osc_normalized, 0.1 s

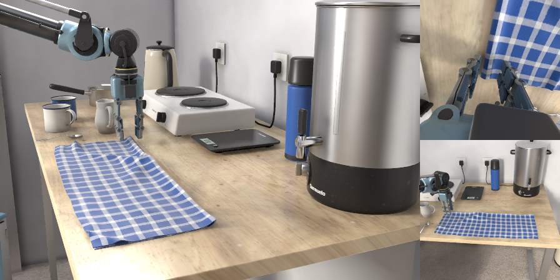R 812 249 917, 0 1 -100, -74 -67 -1, 40. Camera 1556 -955 1273, -36 89 -26, 93 38 0

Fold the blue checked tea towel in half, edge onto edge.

[-0.002, 0.001, -0.010, 0.000, 0.000, 0.000, 0.33]
